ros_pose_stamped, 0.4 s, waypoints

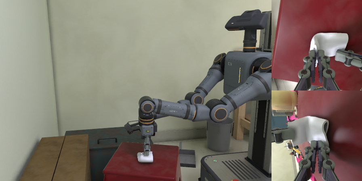R 616 82 453, 9 84 -54, -6 -54 -84, 2. L 639 149 492, 0 -8 -100, -4 -100 8, 3. Camera 849 1176 1007, -16 -97 -21, -99 16 -2
right_pose: {position: {x: 0.6156, y: 0.0818, z: 0.4530}, orientation: {x: -0.877, y: 0.048, z: -0.028, w: 0.478}}
right_gripper: {position: 0.0020}
left_pose: {position: {x: 0.6387, y: 0.1490, z: 0.4918}, orientation: {x: 0.999, y: -0.018, z: 0.001, w: 0.038}}
left_gripper: {position: 0.0030}

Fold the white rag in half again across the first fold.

right_pose: {position: {x: 0.6156, y: 0.0819, z: 0.4521}, orientation: {x: -0.877, y: 0.048, z: -0.027, w: 0.478}}
right_gripper: {position: 0.0062}
left_pose: {position: {x: 0.6386, y: 0.0925, z: 0.4931}, orientation: {x: 0.997, y: -0.017, z: 0.002, w: -0.074}}
left_gripper: {position: 0.0016}
